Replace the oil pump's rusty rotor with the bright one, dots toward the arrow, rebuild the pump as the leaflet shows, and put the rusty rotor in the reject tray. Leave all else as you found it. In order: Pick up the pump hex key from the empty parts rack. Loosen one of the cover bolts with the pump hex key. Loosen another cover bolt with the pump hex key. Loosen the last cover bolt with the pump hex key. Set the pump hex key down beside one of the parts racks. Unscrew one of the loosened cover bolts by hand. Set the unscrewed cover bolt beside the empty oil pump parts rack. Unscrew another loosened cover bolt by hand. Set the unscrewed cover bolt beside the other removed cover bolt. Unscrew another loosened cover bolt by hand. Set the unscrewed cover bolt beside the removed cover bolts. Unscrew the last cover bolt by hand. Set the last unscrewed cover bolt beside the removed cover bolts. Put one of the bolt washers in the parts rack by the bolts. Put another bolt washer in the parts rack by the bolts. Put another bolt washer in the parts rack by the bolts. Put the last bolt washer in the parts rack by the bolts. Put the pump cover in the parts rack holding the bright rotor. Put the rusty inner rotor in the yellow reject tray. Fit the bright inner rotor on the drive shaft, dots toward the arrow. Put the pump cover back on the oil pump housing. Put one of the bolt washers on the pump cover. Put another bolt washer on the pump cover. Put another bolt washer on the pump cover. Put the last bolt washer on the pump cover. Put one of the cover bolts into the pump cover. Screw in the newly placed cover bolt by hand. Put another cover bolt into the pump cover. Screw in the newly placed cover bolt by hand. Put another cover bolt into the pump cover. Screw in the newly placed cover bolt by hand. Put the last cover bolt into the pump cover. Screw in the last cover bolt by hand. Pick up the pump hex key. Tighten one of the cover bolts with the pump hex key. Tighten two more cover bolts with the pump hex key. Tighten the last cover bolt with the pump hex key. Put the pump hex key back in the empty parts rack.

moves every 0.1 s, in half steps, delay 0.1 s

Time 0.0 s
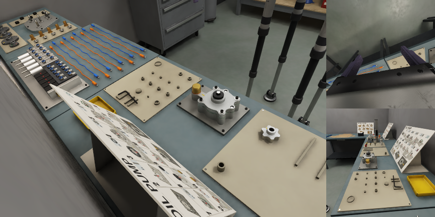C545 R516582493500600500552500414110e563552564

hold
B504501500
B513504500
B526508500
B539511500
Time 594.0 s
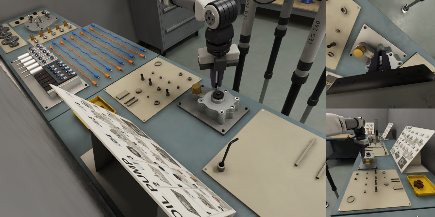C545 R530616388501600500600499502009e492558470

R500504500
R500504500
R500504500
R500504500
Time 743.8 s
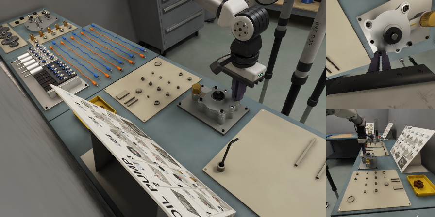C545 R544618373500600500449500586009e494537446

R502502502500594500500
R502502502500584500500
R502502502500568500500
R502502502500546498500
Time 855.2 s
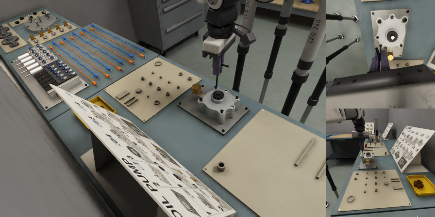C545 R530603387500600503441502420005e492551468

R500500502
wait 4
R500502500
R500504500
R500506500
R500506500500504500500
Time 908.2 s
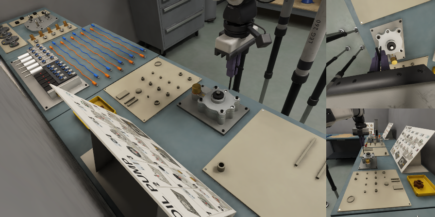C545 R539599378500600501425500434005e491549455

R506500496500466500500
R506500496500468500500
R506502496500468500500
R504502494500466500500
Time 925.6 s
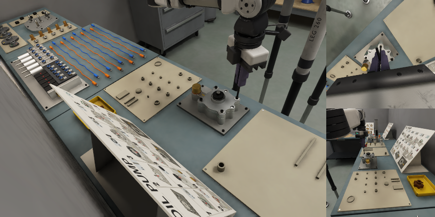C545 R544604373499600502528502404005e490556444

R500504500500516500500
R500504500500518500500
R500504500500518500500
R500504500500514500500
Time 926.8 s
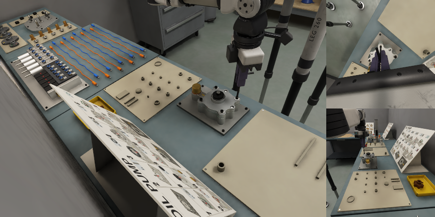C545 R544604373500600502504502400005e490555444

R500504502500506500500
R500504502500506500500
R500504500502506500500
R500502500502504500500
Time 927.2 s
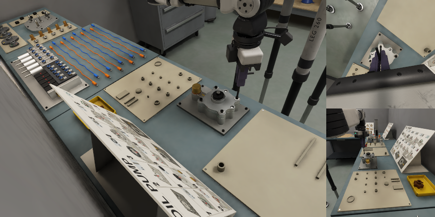C545 R544604373500600501500501400005e490555445

R500504500502504500500
R500504500500506500500
R500504500500506500500
R500502502500506500500
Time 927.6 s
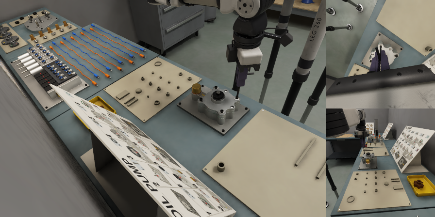C545 R544604373500600502496502400005e490554445

R500504500502506500500
R502504500502506500500
R502502502500506500500
R502504502500506500500
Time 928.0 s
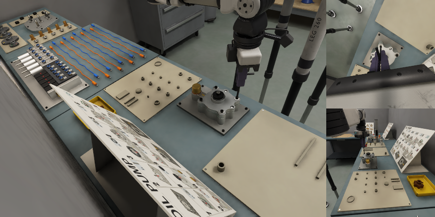C545 R544604373500600502492502400005e490554444

R500504500502506500500
R500504500502506500500
R502502500502506500500
R502504500500506500500
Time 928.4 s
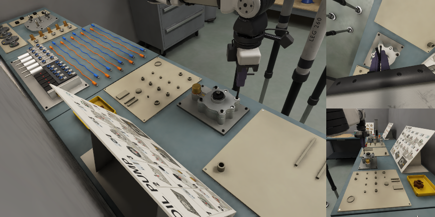C545 R544604373500600502488502401005e490554445

R500504500500506498500
R500504502500506498500
hold
R502502500502504500500
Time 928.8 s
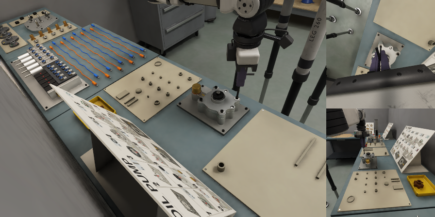C545 R544604373500600501484501401005e490554445

R502504500502506500500
R502504500502506500500
R502504502500506500500
R500504502500506498500
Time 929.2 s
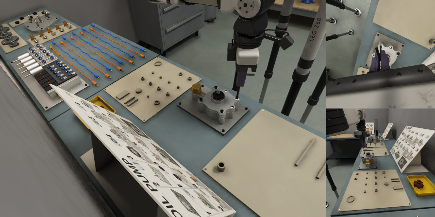C545 R544604373500600502480502402005e490553445

R500500500500500500500
hold
hold
hold
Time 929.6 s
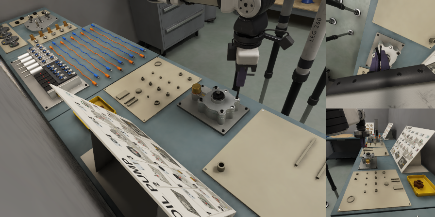C545 R544604373500600501480501402005e490553445

hold
hold
hold
R500502500
R500504500
R500506500
hold
hold
hold
R500504500
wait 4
R500506500
hold
hold
R500508500
R500508500500510500500
R500508500500524500500
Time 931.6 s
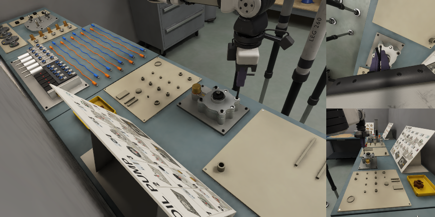C545 R544604373500600501479501402005e490553445

R500508500500532500500
R500508500500534500500
R500508500500536498500
R500508500500536498500
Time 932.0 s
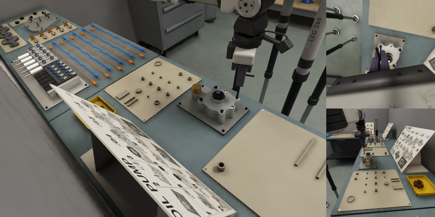C545 R544604373500600501457501410005e490552445

R502508500500536500500
R502508500500536500500
R500508500500536498500
R500508502500536498500
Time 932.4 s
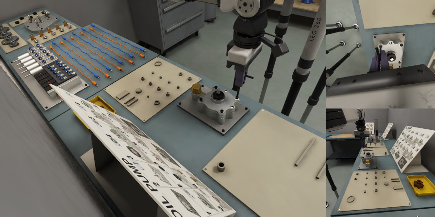C545 R544604373500600500435500424005e491550446

R500508502500536498500
R502508500502536500500
R502508500502536500500
R500508500500536498500
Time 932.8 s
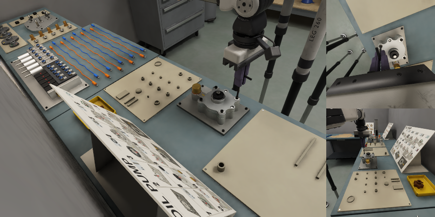C545 R544604373500600500418500443005e491548446

R500508500500538498500
R500508500500538498500
R500508500500530498500
R500506500500520498500
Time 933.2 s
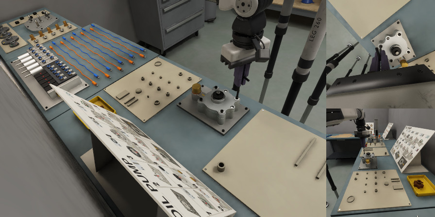C545 R544604373501600499406501467005e491547447

R502508500502514500500
R502508500502514500500
R498508502500514498500
R500508502500514498500
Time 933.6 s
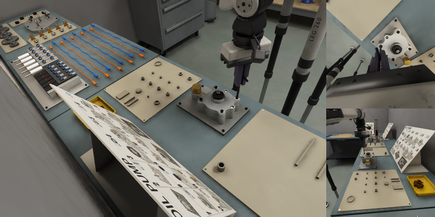C545 R544604373501600500403500477005e491546447

R500508500502512500500
R500508500502512500500
R500508500502514498500
R500508502500514498500
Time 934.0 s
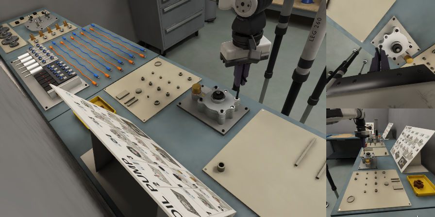C545 R544604373501600499401501486005e491545448

R500508502500512500500
R500508500502512500500
R500508502502514500500
R500508500502514498500
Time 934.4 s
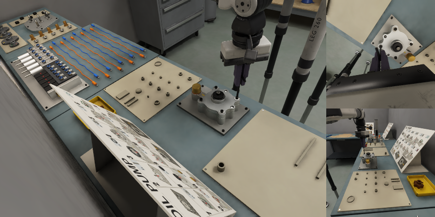C545 R544604373501600499400501494005e491545448

R500508500502512498500
R500508500502512500500
R500508502500514500500
R500508502500514498500
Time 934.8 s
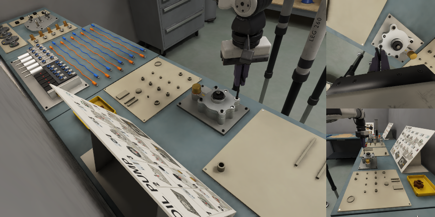C545 R543604373501600499400501503005e491544448

R500508500502514498500
R502508500502512500500
R502508500502512500500
R500508500502514498500
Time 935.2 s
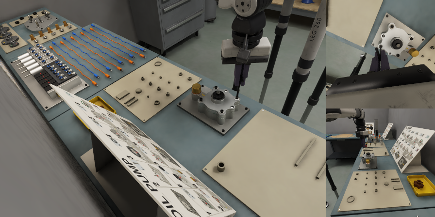C545 R543604373500600499401500512005e492543448

R500508502500514498500
R500508502500514498500
R500508500502514498500
R500508500502512498500
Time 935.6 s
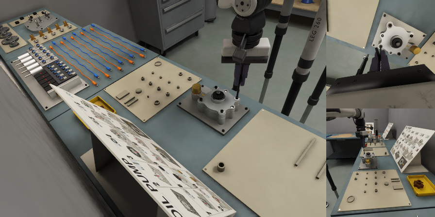C545 R543604373501600498402501521005e492542449

R502508502500512500500
R500508502500514498500
R500508500502514498500
R500508500502514498500
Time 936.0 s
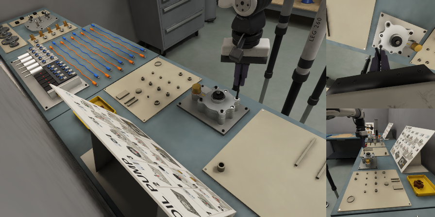C545 R543604373501600498404501529005e492542449

R500508500502514498500
R500508502500514498500
R500508502500512498500
R500508500502512498500
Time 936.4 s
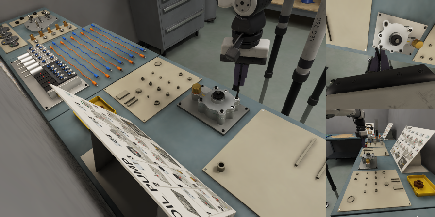C545 R543604373500600498407501537005e492541449

R500508500502514498500
R500508500502514498500
R500508502500514498500
R500508502500514498500
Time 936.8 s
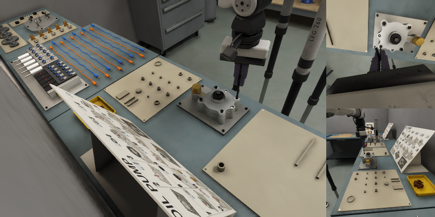C545 R543604373501600498411501545005e492540449

R500508502500514498500
R500508500502514498500
R500508500502514498500
R500508502500514498500
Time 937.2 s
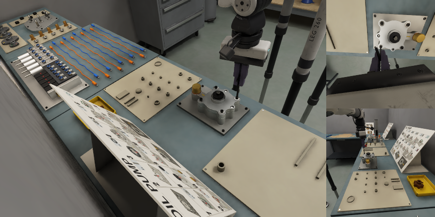C545 R543604373500600498415501553005e492539449

R500508502500514498500
R500508500502514498500
R500508500502514498500
R500508502500514498500
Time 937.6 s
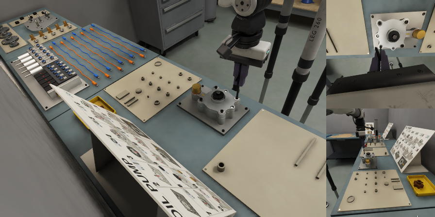C545 R543604373500600498420501560005e493539449

R500508502500514498500
R500508502500514498500
R500508500502514498500
R500508500502514498500
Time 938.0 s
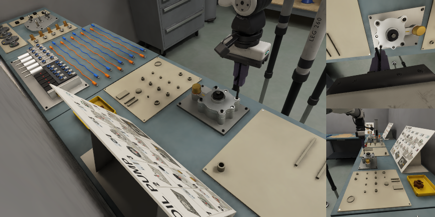C545 R543604373500600497426502567005e493538449

R500508502500514498500
R500508502500514498500
R500508502500514498500
R500508500500514498500
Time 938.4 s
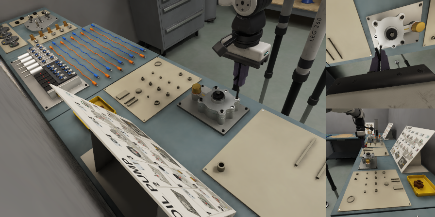C545 R543604373500600498432502573005e493537449

R500500500500500500500
hold
hold
hold
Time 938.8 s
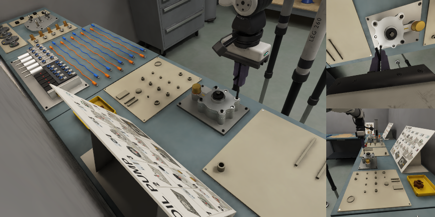C545 R543604374500600498432502574005e493536449

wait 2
R500500498500496500500
R500500498500494500500
R500500498500492500500
R500500500498494500500
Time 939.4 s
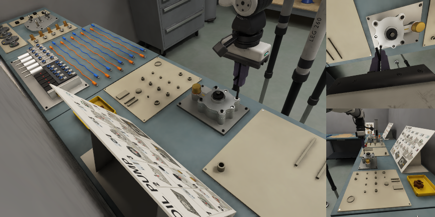C545 R543604373500600498430501572005e493537449

R500500500498496500500
hold
hold
R500488500e502504504
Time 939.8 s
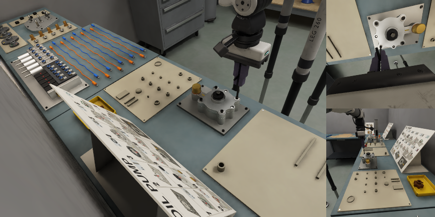C545 R543604373500600498428502570005e493537449

R500476502500496500500
R500468502502484500500
R500468502502474500500
R500474500504470500500
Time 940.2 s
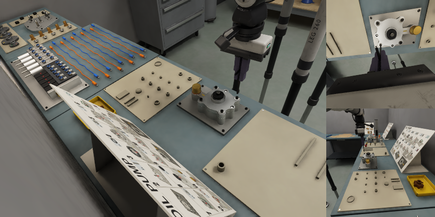C545 R543599374500600498423501564005e494537450

R494478500502468500500
R488488500502466500500
R484496501500466500500
R482500501500466500500
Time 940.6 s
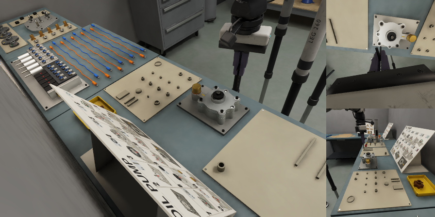C545 R542595374500600500410500543005e493537450

R482500501500466500500
R482498501500466500500
R482498501500466500500
R482500501500466500500
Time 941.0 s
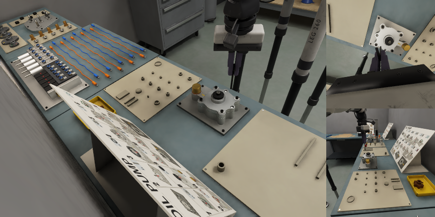C545 R538595374501600500402501518005e492540452

R482500501500466500500
R482498501500466500500e496520504
R482496501500466500500
R484498503500466502500
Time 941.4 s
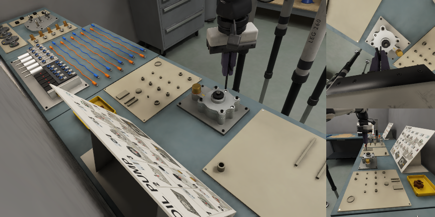C545 R534594374501600500400501492005e492544454

R484498501500466502500
R484500501500466500500
R484500501500466500500
R482500503500466500500
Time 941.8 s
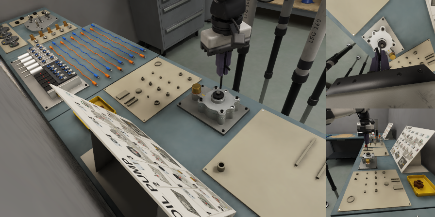C545 R530594374500600500406500466005e491547455

R482500503500466500500
R484502503500466500500
R484502501500466500500
R484502501500466500500e502498506
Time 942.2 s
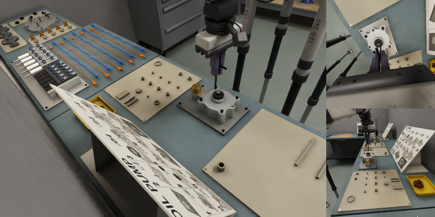C545 R527594375500600500418500443005e491550457

R484500501500466500500e504480510
R484500501500468500500
R484502501500468500500
R484504501500466500500
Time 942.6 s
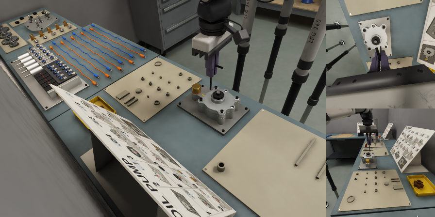C545 R523595375500600500435500424005e491548459

R482502503500466500500
R484502503500466500500
R484502501500466500500
R484502501500466500500e502490506
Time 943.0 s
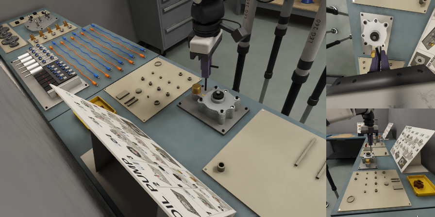C545 R519595375501600500457501410005e491551460

R484502501500466500500e504474510
R490510500500466502500
R494520500500466500500
R498526498500470500500
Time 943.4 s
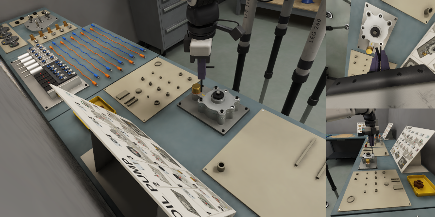C545 R517597375500600501481501402005e491549461

R498524498500474500500
R502518500500480500500
R502512500500486500500
R500506500500492500500
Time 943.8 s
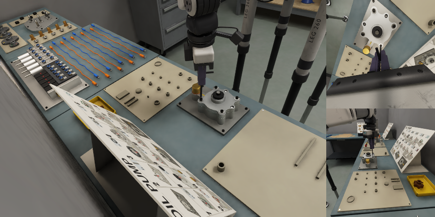C545 R517602375500600501499501400005e491553461

hold
hold
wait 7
R500498500
hold
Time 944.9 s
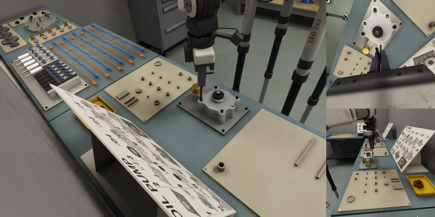C545 R517602375500600501502501400005e491553461

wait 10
R500502500
hold
R500504500
hold
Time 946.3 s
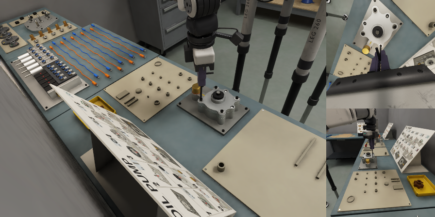C545 R517602375500600501502501400005e491553461

R500502500
R500502500
R500504500
R500504500
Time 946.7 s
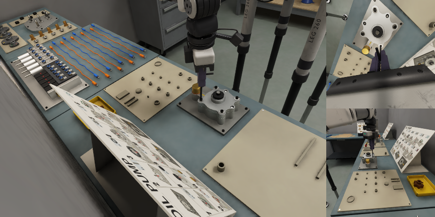C545 R517603375500600501502501400005e491554461

hold
R500502500
R500504500
R500504500
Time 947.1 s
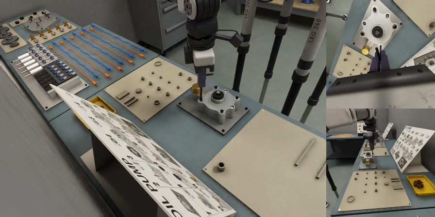C545 R517603375500600501502501400005e491554461

R500504500
hold
R500502500
R500502500
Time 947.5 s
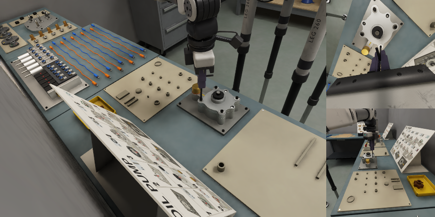C545 R517604375500600501502501400005e491554461

R500504500
hold
hold
R500500500
hold
hold
hold
hold
hold
R500502500
R500504500
R500506500
hold
R500504500
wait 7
R498504500
hold
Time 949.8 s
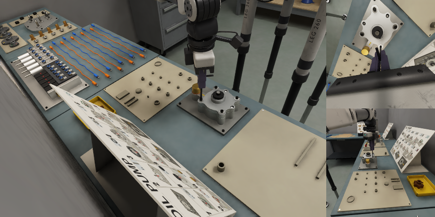C545 R517604375500600501502501400005e491554461

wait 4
R500504500
hold
hold
R500504498
hold
hold
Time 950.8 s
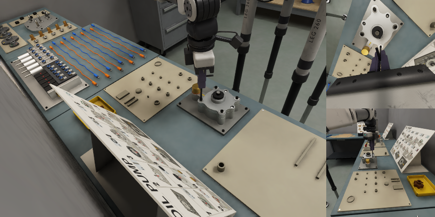C545 R517604375500600501502501400005e491554461

hold
hold
R500502500
R500504500
hold
R500504502
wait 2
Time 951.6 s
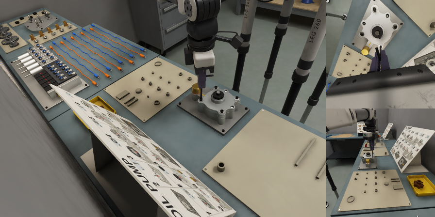C545 R517604375500600500502500400005e491554461

hold
R500504500
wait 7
R500500500
R500498498502500500500
R500496498
R500494498502500500500
